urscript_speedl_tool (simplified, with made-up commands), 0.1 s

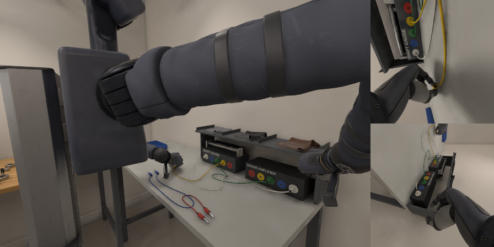R 419 263 515, 68 62 41, -51 0 86, 12, tips 14 28 124, 15 66 125, 7 43 74, -10 40 66, -22 39 60. L -77 419 1012, -24 62 75, -95 0 -30, 0, tips 15 -37 124, 16 -58 125, 7 -44 67, -10 -40 60, -21 -40 54. Base. Camera 432, 0 15 99, 100 2 0

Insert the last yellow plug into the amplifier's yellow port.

right: speedl(in_tool([0.000, 0.000, 0.000, 0.00, 0.00, 0.00]), a=5)
right: rq_move(222)
right: set_thumb([0.000, 0.000, 0.000])
right: set_index([0.000, 0.000, 0.000])
right: set_middle([0.000, 0.000, 0.000])
right: set_ring([0.000, 0.000, 0.000])
right: set_little([0.000, 0.000, 0.000])
left: speedl(in_tool([0.000, 0.000, 0.000, 0.00, 0.00, 0.00]), a=5)
left: rq_move(255)
left: set_thumb([0.000, 0.000, 0.000])
left: set_index([0.000, 0.000, 0.000])
left: set_middle([0.000, 0.000, 0.000])
left: set_ring([0.000, 0.000, 0.000])
left: set_little([0.000, 0.000, 0.000])
set_base([0.000, 0.000, 0.00])
